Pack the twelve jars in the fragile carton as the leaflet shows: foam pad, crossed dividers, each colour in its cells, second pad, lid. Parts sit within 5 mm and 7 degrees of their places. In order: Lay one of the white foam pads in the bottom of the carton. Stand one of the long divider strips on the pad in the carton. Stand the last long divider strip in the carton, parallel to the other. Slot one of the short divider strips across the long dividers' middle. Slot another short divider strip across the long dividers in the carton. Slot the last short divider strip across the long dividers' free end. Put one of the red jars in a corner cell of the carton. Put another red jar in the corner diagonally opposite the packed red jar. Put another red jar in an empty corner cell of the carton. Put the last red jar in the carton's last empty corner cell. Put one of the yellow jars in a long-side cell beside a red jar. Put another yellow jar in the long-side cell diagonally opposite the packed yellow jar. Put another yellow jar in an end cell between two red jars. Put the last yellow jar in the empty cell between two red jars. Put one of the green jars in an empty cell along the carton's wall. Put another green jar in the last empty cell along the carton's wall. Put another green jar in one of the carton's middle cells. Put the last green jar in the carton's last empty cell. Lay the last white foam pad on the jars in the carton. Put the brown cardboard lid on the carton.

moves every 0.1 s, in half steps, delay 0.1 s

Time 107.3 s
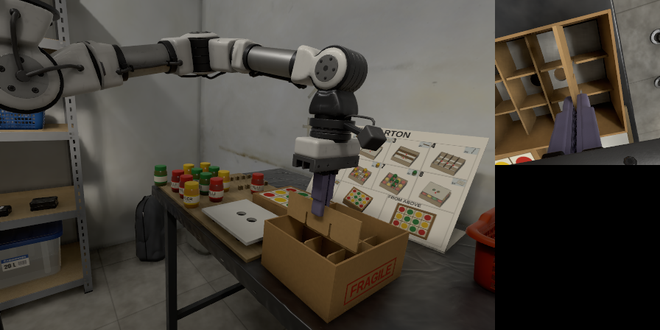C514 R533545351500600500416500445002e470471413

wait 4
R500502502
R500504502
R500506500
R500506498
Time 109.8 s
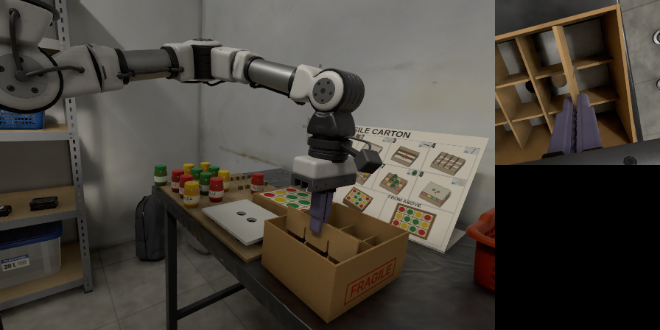C514 R533553351500600500416500445002e471474414

hold
R500504498
R500504500
R500506500
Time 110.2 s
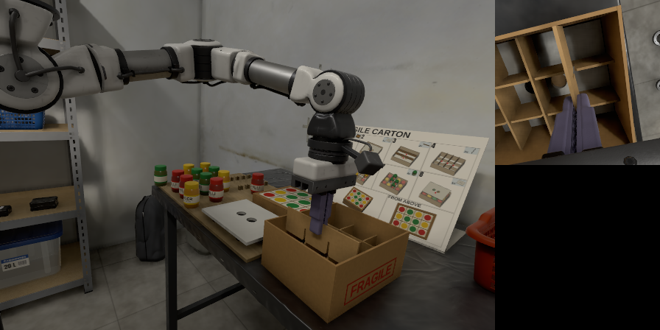C514 R533553351500600500417500444002e471475413

R500508500
R500510500
R500510500
R500510500
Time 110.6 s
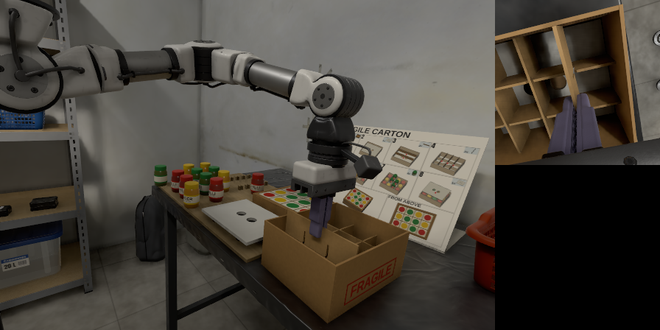C514 R533555351500600500417500444002e472475413

R500510500
R500510500
R500510500
R500510500
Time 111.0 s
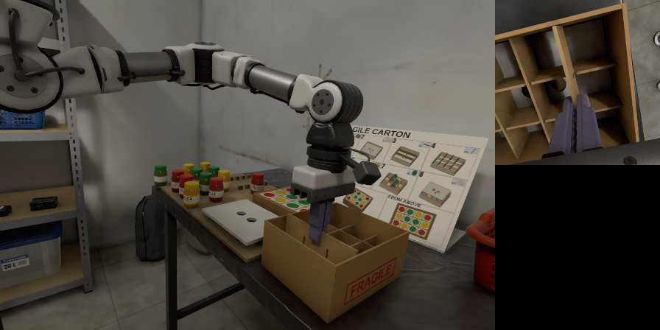C514 R533557351500600500417500444002e472477413

R500510500
R500510500
R500510498
R500510498
